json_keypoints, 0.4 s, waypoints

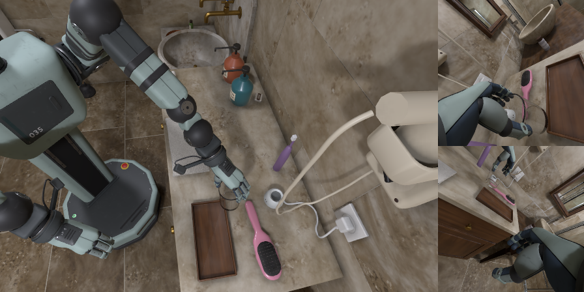R 427 -140 119, 4 2 -100, 97 25 4, 50, tips 12 8 105, 18 71 106, 4 71 105, -10 71 102. L 630 145 132, 14 -2 -99, -99 6 -14, 61, tips 13 -3 105, 18 -75 106, 3 -77 105, -11 -75 102. Camera 698 -86 737, -24 48 -84, 84 54 7
{"right": {"points": [422.3, -142.7, 238.6, 393.3, -149.3, 117.2, 461.2, -131.7, 120.3], "thumb": [12.5, 8.0, 104.6], "index": [17.6, 70.8, 105.6], "middle": [3.5, 70.7, 105.3], "ring": [-10.2, 71.4, 102.2]}, "left": {"points": [612.8, 147.7, 250.8, 590.0, 147.6, 126.3, 669.5, 142.8, 137.7], "thumb": [13.1, -2.9, 105.0], "index": [17.6, -74.6, 105.5], "middle": [3.4, -77.4, 105.4], "ring": [-11.5, -74.7, 102.2]}}

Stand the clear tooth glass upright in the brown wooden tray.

{"right": {"points": [423.1, -142.2, 238.6, 393.7, -149.1, 117.3, 461.8, -131.2, 120.2], "thumb": [12.6, 7.6, 104.6], "index": [17.6, 71.0, 105.6], "middle": [3.5, 70.8, 105.3], "ring": [-10.3, 71.2, 102.2]}, "left": {"points": [617.1, 69.1, 240.7, 602.2, 69.3, 117.2, 666.6, 60.7, 126.9], "thumb": [12.1, -20.4, 104.7], "index": [16.9, -68.4, 105.6], "middle": [3.4, -71.1, 104.3], "ring": [-10.6, -70.8, 102.1]}}
